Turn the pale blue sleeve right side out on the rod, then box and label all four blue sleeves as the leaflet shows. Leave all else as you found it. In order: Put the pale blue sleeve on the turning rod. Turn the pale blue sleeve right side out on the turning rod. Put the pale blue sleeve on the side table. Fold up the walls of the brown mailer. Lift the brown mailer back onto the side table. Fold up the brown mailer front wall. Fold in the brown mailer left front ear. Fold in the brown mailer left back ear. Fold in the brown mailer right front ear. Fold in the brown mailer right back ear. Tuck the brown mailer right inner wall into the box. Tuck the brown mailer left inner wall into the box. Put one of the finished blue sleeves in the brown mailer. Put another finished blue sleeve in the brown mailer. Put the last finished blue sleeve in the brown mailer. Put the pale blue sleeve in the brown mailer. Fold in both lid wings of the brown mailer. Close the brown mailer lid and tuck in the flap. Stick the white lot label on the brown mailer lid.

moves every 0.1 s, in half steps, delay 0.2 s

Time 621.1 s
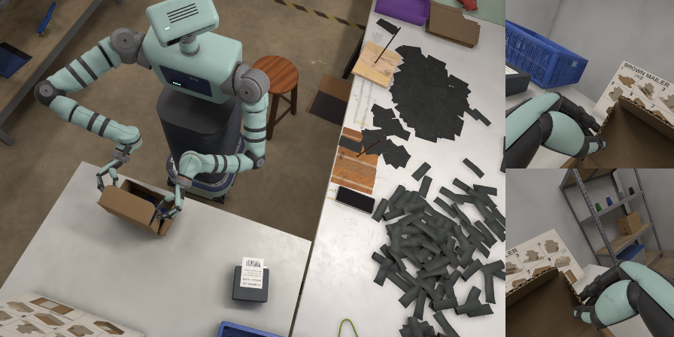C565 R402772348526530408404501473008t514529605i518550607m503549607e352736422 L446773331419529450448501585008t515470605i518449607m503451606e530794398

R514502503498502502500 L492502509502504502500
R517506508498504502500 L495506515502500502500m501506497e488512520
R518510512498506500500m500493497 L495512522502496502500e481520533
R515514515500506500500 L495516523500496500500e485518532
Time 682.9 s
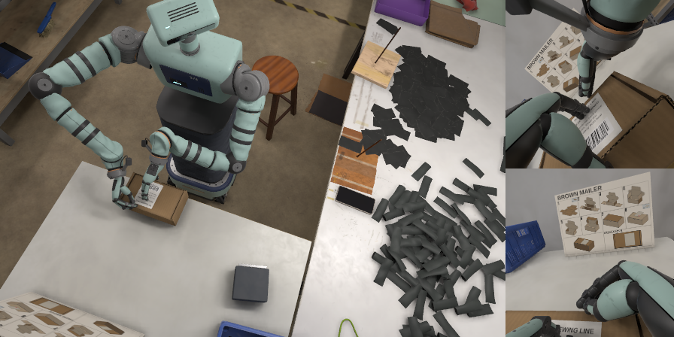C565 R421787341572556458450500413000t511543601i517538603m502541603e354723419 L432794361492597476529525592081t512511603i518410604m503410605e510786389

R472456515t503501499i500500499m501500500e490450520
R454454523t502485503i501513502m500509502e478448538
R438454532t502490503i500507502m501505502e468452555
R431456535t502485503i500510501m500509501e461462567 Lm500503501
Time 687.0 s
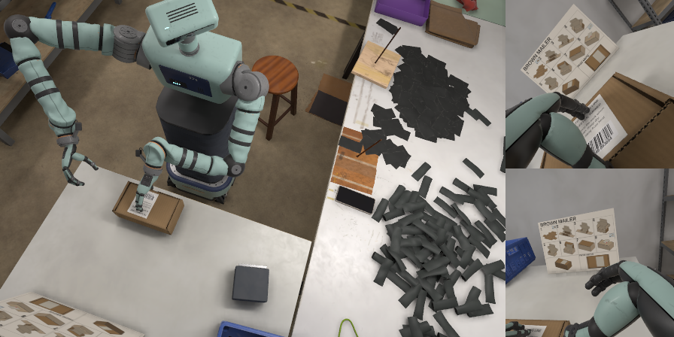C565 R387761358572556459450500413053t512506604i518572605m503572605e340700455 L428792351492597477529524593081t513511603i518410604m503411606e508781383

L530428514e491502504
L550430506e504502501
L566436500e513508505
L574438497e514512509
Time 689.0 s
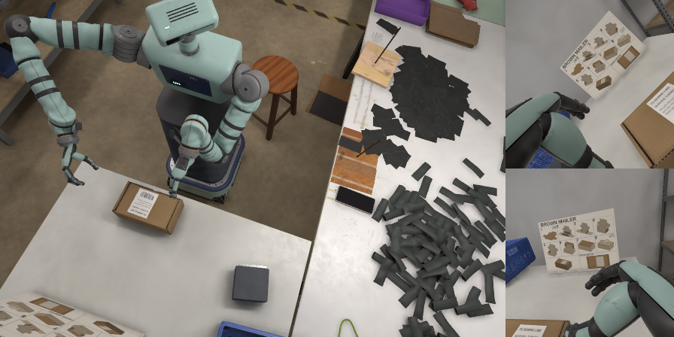C565 R387761358572556459450500413053t512507604i518572605m503572605e340700455 L463757352492597477529524593081t513511603i518411604m504411605e492788400

hold
hold
hold
hold
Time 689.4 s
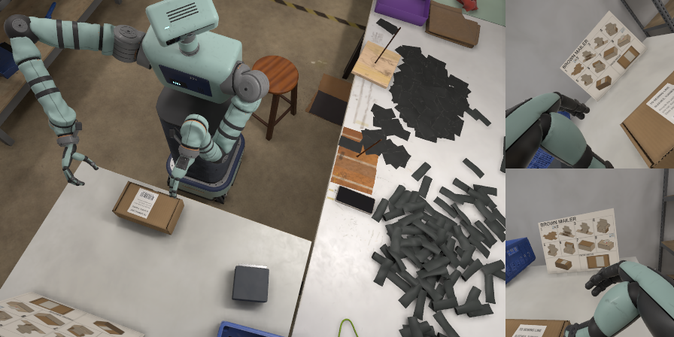C565 R387761358572556459450500413053t512506604i518572605m503572605e340700455 L463757352492597477529524593081t513511603i518411604m504411605e492788400

hold
hold
hold
hold
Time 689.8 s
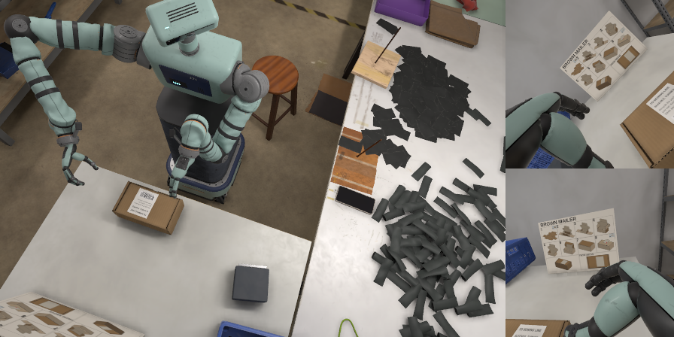C565 R387761358572556459450500413053t512506604i518572605m503572605e340700455 L463757352492597477529524593081t513511603i518411604m504411605e492788400

done
